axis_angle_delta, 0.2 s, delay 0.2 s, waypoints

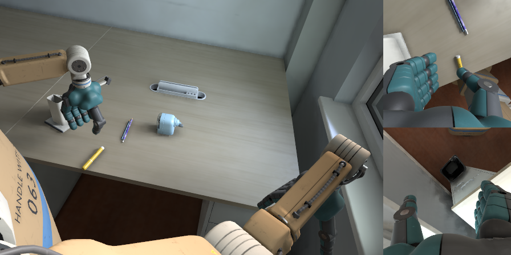R 661 -242 942, 0 0 -100, 0 100 0, 156, tips 0 -96 181, 43 93 184, 14 93 184, -14 93 184, -43 93 184. L 339 469 870, 0 0 -100, 30 -95 0, 49, tips 0 39 180, 43 -36 184, 14 -36 184, -14 -36 184, -43 -36 184. Camera 132 -358 1616, 48 56 -67, 82 -57 11

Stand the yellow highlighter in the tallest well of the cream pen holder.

right position: 0.0 0.0 0.0
left position: 0.5 -3.6 -3.4; rotation: -0.01 0.01 1.00 13.3; gripper: 4.9; thumb: 0.0 0.0 0.0; index: 0.0 0.0 0.0; middle: 0.0 0.0 0.0; ring: 0.0 0.0 0.0; little: 0.0 0.0 0.0
